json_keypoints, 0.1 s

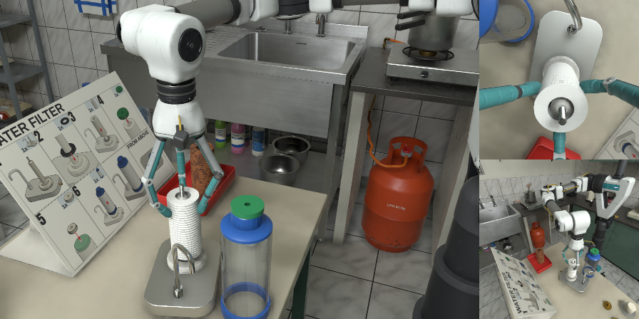R 507 96 161, 0 0 -100, 100 -6 0, 50, tips 0 -29 199, 28 17 199, -28 16 199. Camera 229 685 618, 25 -83 -49, -96 -29 0
{"arm": {"points": [507.2, 96.2, 280.6, 472.4, 98.3, 160.5, 542.3, 93.9, 160.6], "thumb": [0.0, -29.5, 198.9], "index": [27.9, 17.0, 198.8], "middle": [-27.6, 16.4, 198.9]}}

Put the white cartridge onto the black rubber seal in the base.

{"arm": {"points": [507.7, 96.9, 280.6, 470.8, 99.2, 160.6, 544.7, 94.5, 160.6], "thumb": [0.0, -31.8, 199.1], "index": [30.0, 18.3, 198.9], "middle": [-29.7, 17.9, 199.0]}}
